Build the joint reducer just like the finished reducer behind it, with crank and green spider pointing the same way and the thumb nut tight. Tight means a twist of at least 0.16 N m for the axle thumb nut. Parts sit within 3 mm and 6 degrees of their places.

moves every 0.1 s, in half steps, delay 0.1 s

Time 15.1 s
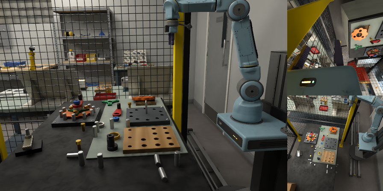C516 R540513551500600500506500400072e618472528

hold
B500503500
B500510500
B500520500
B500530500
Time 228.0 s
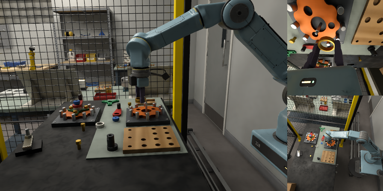C516 R498561439500600500532500405040e575484432

R514496520
R512498519
R512502519
R511508517
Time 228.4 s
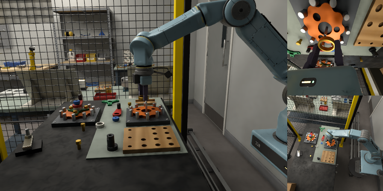C516 R501560443500600500532500405040e577482434

R509516511
R506522506
R505524504
R505522504
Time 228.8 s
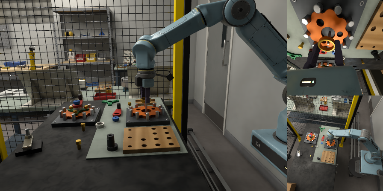C516 R502565445500600500532500405040e577482435

R503522503
R499522502
R500522500
R501520498
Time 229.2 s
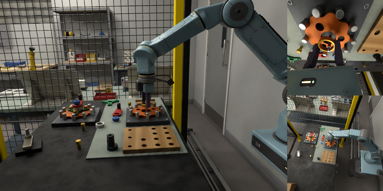C516 R502569446500600500532500405040e576484435

R501516498
R499514497
R498508499
R498504499
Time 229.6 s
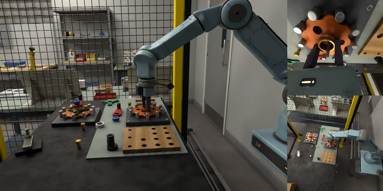C516 R502572445500600500532500405040e574485435

hold
R500500500
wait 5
R500500500
R500502500
hold
R500502500
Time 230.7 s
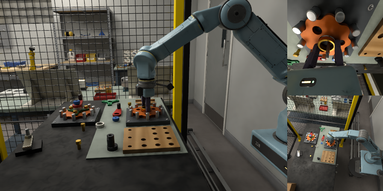C516 R502573445500600500532500405040e574485435

R500502500
hold
R500502500
hold
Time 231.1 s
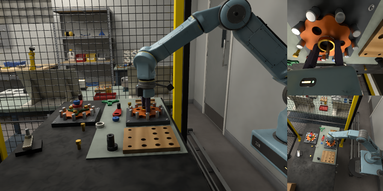C516 R502573445500600500532500405040e574485435

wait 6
R499500502
R499502502
hold
R502502501
hold
hold
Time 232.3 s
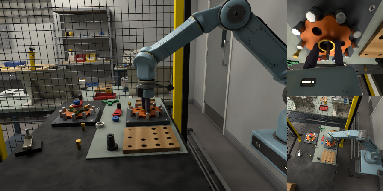C516 R502574446500600500532500405040e574485435

hold
hold
R500502500500500500514
R500502500500500500507
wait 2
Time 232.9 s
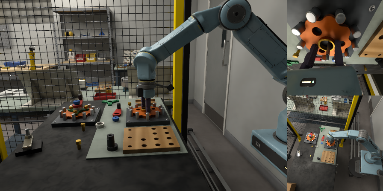C516 R502574446500600500532500405047e574485435

hold
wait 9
R501500498
R501496496
R499492496
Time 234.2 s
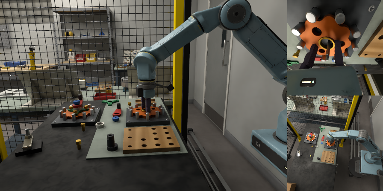C516 R503573445500600500532500405047e574485435

R498490499
R499490502
R500490500
R500492500
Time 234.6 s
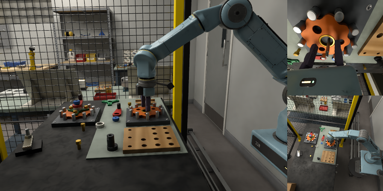C516 R503571445500600500532500405047e575484435

R498496499
hold
R500498500
hold
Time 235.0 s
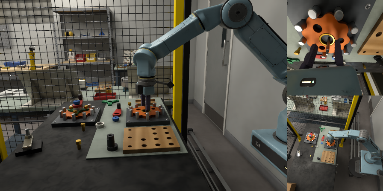C516 R502571445500600500532500405047e575484435

hold
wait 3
R499494497
R495488496
R486482493
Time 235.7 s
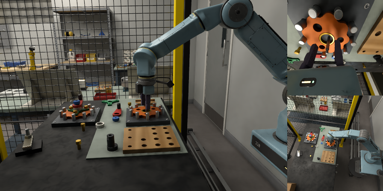C516 R502569445500600500532500405047e575484435

R476480490
R462480483
R452482473500500500503
R454488457499498502503
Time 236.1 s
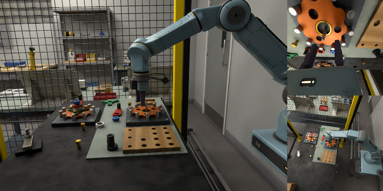C516 R494565441500600500532500405049e571488433

R463494443498494506494
R472496435497492508500
R476498435496494507491
R479498433496494507500
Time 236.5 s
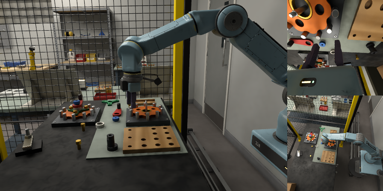C516 R487564428496600498536500407041e568491428

R479496431497492508500
R480496430497492508500
R480496430498494506496
R479498431498494506500
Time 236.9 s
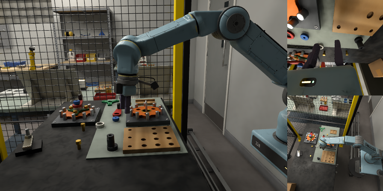C516 R483563413491600496541500409037e567494422

R478498429496492507500
R479498431496492507500
R480500434497494508497
R479506433498494506500
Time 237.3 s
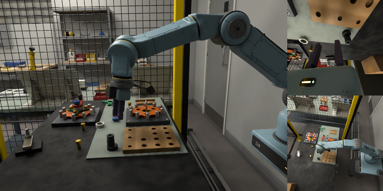C516 R478563398486599493546500411034e565498415

R478512440499496504500
R481518451
R487518464
R491514476
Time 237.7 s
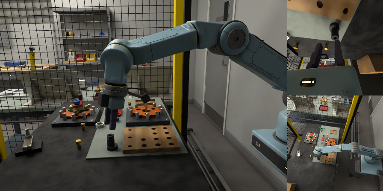C516 R475566387485599492548500412034e561505409

R494510485
R498506493
hold
hold
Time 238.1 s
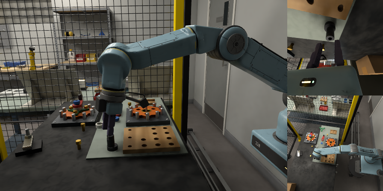C516 R474567385485599492548500412034e560507408

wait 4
R502502501
R502506501
R502512501
R504518501
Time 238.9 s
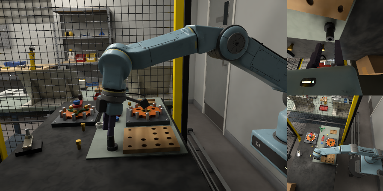C516 R474568385485599492548500412034e560507408

R504522501
R504524499
R502524501
R500518500
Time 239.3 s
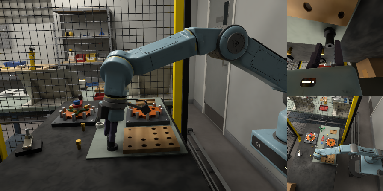C516 R475573385485599492548500412034e560507408

R499512502
R500508500
hold
hold
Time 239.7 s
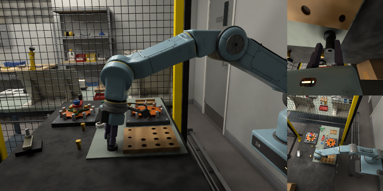C516 R475575385485599492548500412034e560508408

R500500500500500500466
hold
hold
hold
hold
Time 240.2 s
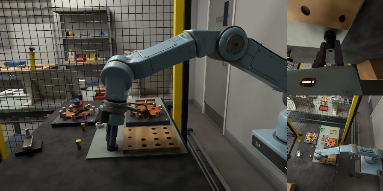C516 R475575385485599492548500412021e560508408

hold
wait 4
R500496500
R500492500
R500482500
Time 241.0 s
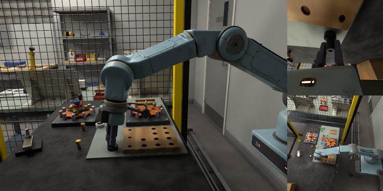C516 R475575385485599492548500412021e560507408

R501476503
R502470505500496500500
R506468513500492500500
R510470525500486500500
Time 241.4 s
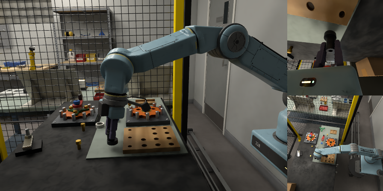C516 R475569386485599492550500413021e561505410

R515472537500480500500
R517478542500478500500
R522482541500478500500
R522484539500476500500
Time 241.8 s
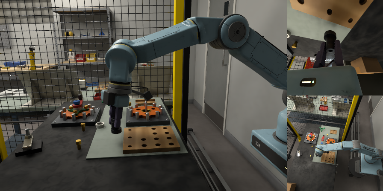C516 R479564395487599489563500422021e565498416

R520482541500476500500
R517482542500476500500
R520482541501476498500
R521482543500476500500
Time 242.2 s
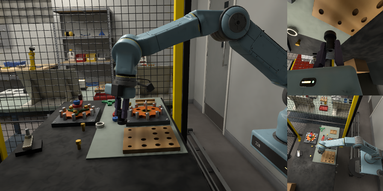C516 R483560403489599487576500435021e568492424

R519484543500478500500
R519484543500478500500
R519486543500476500500e513484524
R519486543500478500500
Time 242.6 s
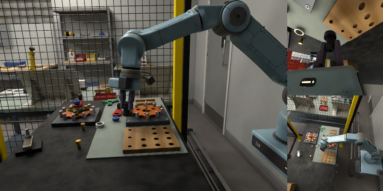C516 R488557413491599485586500450021e571488430

R519486543501480498500
R520490545501478498500
R519492549500478500500
R519492549500480500500
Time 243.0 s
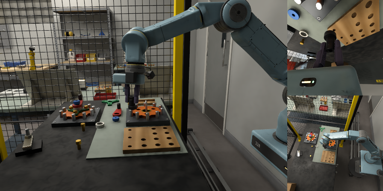C516 R492555423494599484593500464021e574485436

R520494545500480500500
R520494545500480500500
R520494547500482500500
R520494547500480500500
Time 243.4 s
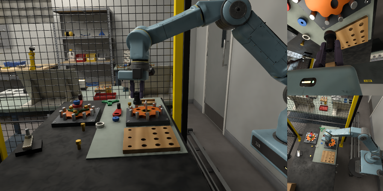C516 R496554433497599484598500478021e577483442

R520494545500480500500
R521494543500480500500
R519496543500480500500
R517498542500482500500
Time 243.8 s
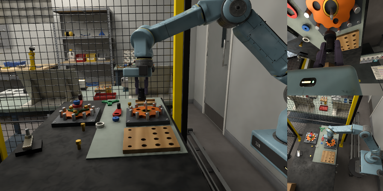C516 R501553442499599483600500493021e580481448

R517500537500486500500
R513504530500490500500
R508508520500494500500
R504510512
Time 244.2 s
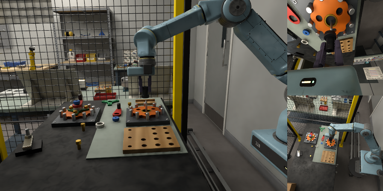C516 R503554449500599483600500502021e581481451

R504508508
hold
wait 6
R500500500500498500500
hold
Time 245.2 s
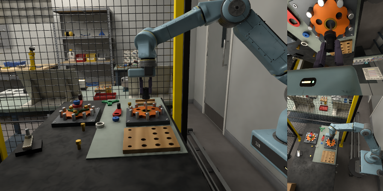C516 R504555450500599483600500502021e581481452

R499502497
R499502497
R501504498
R500508500
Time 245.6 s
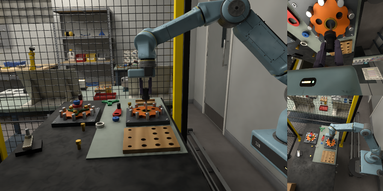C516 R504556449501599483600500502021e581481452

R500510500
R500510500
R500508500
R500508500
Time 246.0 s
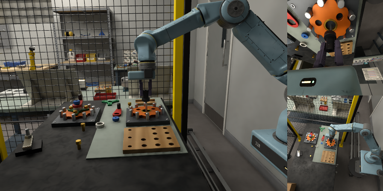C516 R504558449501599483600500502021e581482452

R500506500
R500504500
R500502500
R500502500
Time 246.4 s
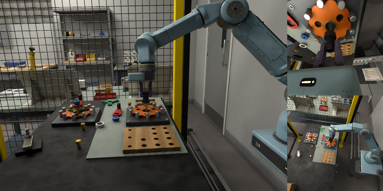C516 R504559449501599483600500502021e580482452

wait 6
R500502500
R500506500
R502510501
R499514502
R499512502
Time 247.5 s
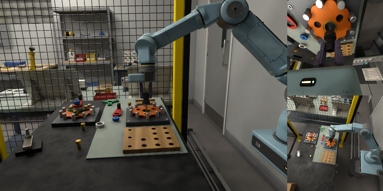C516 R504561449501599483600500502021e580483452

R500512500
R502514501
R502514501
R500514500
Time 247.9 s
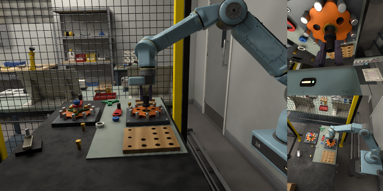C516 R504564449501599483600500503021e579483453

R499512502
R499508502
R499506502
hold
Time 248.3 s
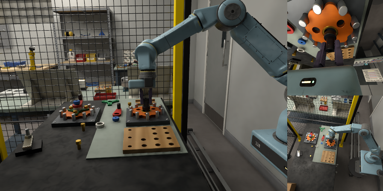C516 R504566449501599483600500503021e578484453

R502502501
hold
hold
R499498502
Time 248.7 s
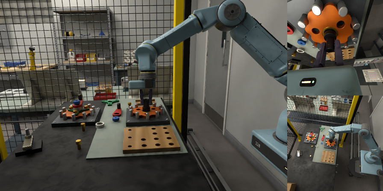C516 R504567449501599483600500503021e578484453

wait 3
R501498503
R501500503
hold
R501502504
R501506504
R501508504
R501506503
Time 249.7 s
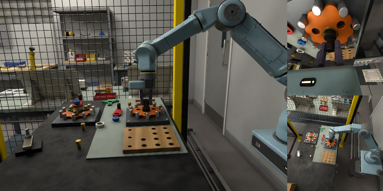C516 R504568449501599483600500503021e578485453

R501504503
R501504503
hold
R501502504
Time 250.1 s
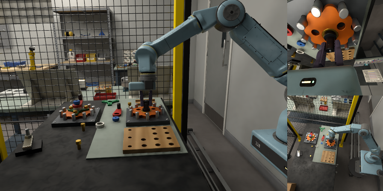C516 R504569449500599483600500503021e578485453

hold
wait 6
R499502504
hold
R499504502
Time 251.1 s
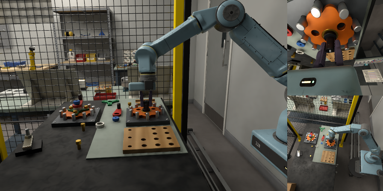C516 R504569449501599483600500503021e578485453

R501506503
R501506503
R499504504
R499504502
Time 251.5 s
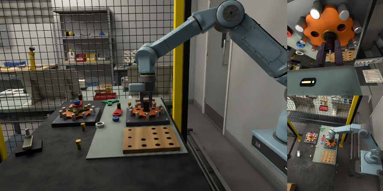C516 R504570449501599483600500503021e577485453

R499504502
hold
hold
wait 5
R501502503500500500514
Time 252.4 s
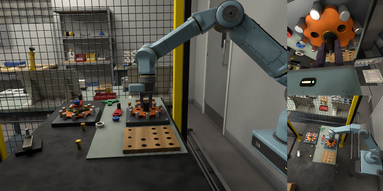C516 R504570449501599483600500503021e577485454

R501502503500500500511
hold
hold
hold
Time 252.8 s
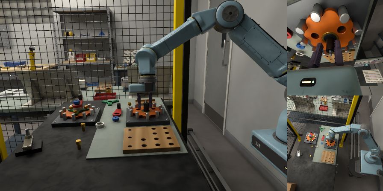C516 R504571449501599483600500503032e577485454

hold
R503496499
R504492499
R504482501
R502474501
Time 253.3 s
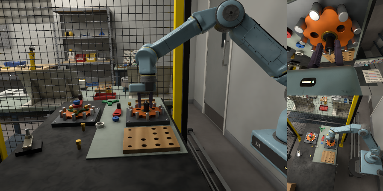C516 R504570449501599483600500503032e578484454

R501460503
R497454501500502500500
R482464498500514500500
R465482490501524498500
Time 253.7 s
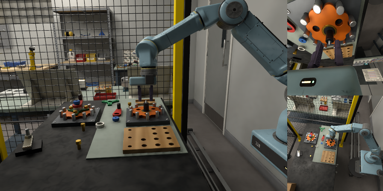C516 R504561450500599483600500501032e580483452

R456494487501530498500
R457498489502530501500
R457500489502532501500
R458504488500532500500
